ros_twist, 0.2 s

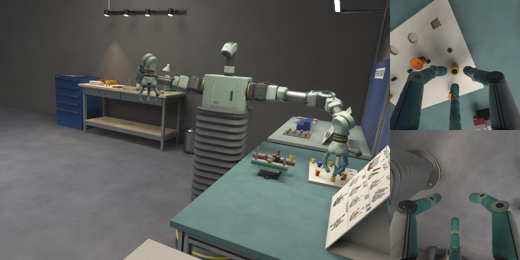R 283 -420 270, 0 0 -100, 1 -100 0, 63, tips 0 -39 147, 34 20 147, -34 20 147. L 377 648 65, 0 0 -100, 100 3 0, 37, tips 0 27 147, 23 -13 146, -23 -13 146. Base. Camera 1818 453 513, -92 -33 -23, -36 93 7

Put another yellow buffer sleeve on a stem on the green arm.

right_twist: {linear: {x: 0.000, y: 0.000, z: 0.000}, angular: {x: 0.00, y: 0.00, z: 0.00}}
right_gripper: {position: 0.062}
right_thumb: {thumb_x: 0.000, thumb_y: 0.000, thumb_z: 0.000}
right_index: {index_x: 0.000, index_y: 0.000, index_z: 0.000}
right_middle: {middle_x: 0.000, middle_y: 0.000, middle_z: 0.000}
left_twist: {linear: {x: 0.001, y: 0.003, z: -0.056}, angular: {x: 0.00, y: 0.00, z: 0.00}}
left_gripper: {position: 0.038}
left_thumb: {thumb_x: 0.000, thumb_y: 0.000, thumb_z: 0.000}
left_index: {index_x: 0.000, index_y: 0.000, index_z: 0.000}
left_middle: {middle_x: 0.000, middle_y: 0.000, middle_z: 0.000}
cmd_vel: {linear: {x: 0.000, y: 0.000}, angular: {z: 0.00}}
